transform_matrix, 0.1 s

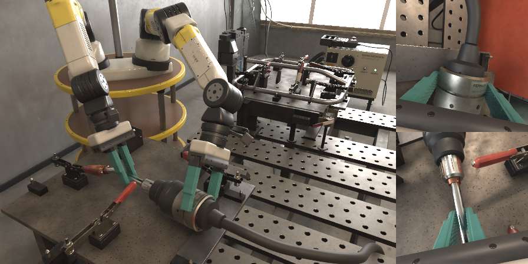R 739 -28 217, 38 25 -89, 60 -80 3, 18. L 927 119 241, 49 -37 -79, 45 -67 59, 85. Camera 1476 -22 742, -85 22 -48, 25 97 -1
right matrix: 0.707 0.597 0.378 0.739 0.543 -0.802 0.250 -0.028 0.452 0.029 -0.891 0.217; gripper: 0.018
left matrix: 0.747 0.450 0.490 0.927 0.645 -0.669 -0.369 0.119 0.161 0.592 -0.790 0.241; gripper: 0.085

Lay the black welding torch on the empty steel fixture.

right matrix: 0.707 0.597 0.381 0.740 0.536 -0.802 0.263 -0.027 0.462 0.018 -0.887 0.210; gripper: 0.015
left matrix: 0.743 0.437 0.506 0.930 0.640 -0.684 -0.350 0.120 0.193 0.584 -0.788 0.238; gripper: 0.074
